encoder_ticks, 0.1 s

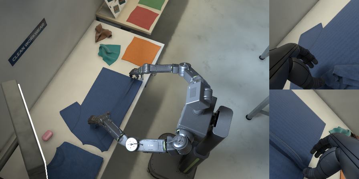R joints 35 48 -44 85 39 -53 30, 592 -321 864, 1 0 -100, 100 0 1, 35, tips 13 14 104, 17 62 105, 3 61 105, -11 62 102, -23 64 92. L joints 61 18 -65 46 43 -47 29, 707 168 866, 0 0 -100, -100 6 0, 32, tips 13 -17 105, 18 -62 105, 3 -62 105, -11 -62 102, -23 -64 92. Torso joints 779. Base. Camera 204 719 2641, 17 -46 -87, -92 -39 3
2449,2594,1551,3015,2493,1440,2387,35,13,14,104,17,62,105,3,61,105,-11,62,102,-23,64,92,2739,2258,1306,2576,2539,1515,2375,32,13,-17,105,18,-62,105,3,-62,105,-11,-62,102,-23,-64,92,779,0,0,2048

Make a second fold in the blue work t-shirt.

2474,2589,1550,3089,2473,1357,2434,33,13,16,104,17,61,105,3,61,105,-11,62,102,-23,64,92,2735,2354,1321,2737,2501,1417,2483,32,13,-16,105,18,-62,105,3,-62,105,-11,-62,102,-23,-63,91,779,0,0,2048
